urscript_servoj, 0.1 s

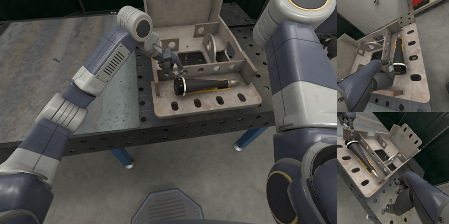R joints 17 108 89 72 -70 -107 -102, 447 -521 322, 0 0 -100, 94 34 0, 34, tips 15 13 124, 15 81 125, 7 43 74, -10 40 66, -22 39 59. L joints 1 70 -50 71 58 -89 -5, 529 -71 228, -7 12 -99, -49 86 14, 0, tips 33 -78 94, 29 -110 121, 5 -40 64, -10 -38 59, -22 -38 55. Torso joints 642. Head -9 56. Camera 105 -13 641, 55 -8 -83, -15 -99 0
servoj([0.2937, 1.8821, 1.5586, 1.2580, -1.2272, -1.8605, -1.7857]) # right
rq_move(164) # right
set_thumb([0.015, 0.013, 0.124]) # right
set_index([0.015, 0.081, 0.125]) # right
set_middle([0.007, 0.043, 0.074]) # right
set_ring([-0.010, 0.040, 0.066]) # right
set_little([-0.022, 0.039, 0.059]) # right
servoj([0.0224, 1.2302, -0.8780, 1.2464, 1.0128, -1.5459, -0.0925]) # left
rq_move(255) # left
set_thumb([0.033, -0.078, 0.094]) # left
set_index([0.029, -0.110, 0.121]) # left
set_middle([0.005, -0.040, 0.064]) # left
set_ring([-0.010, -0.038, 0.059]) # left
set_little([-0.022, -0.038, 0.055]) # left
set_torso([0.642])
set_head([-0.1542, 0.9820])

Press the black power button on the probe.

rq_move(165) # right
set_thumb([0.016, 0.014, 0.124]) # right
set_index([0.015, 0.080, 0.125]) # right
set_little([-0.021, 0.039, 0.059]) # right
servoj([0.0243, 1.2291, -0.8778, 1.2456, 1.0129, -1.5452, -0.0951]) # left
set_index([0.029, -0.109, 0.121]) # left
set_middle([0.006, -0.040, 0.064]) # left
set_ring([-0.010, -0.038, 0.058]) # left
set_little([-0.022, -0.037, 0.055]) # left
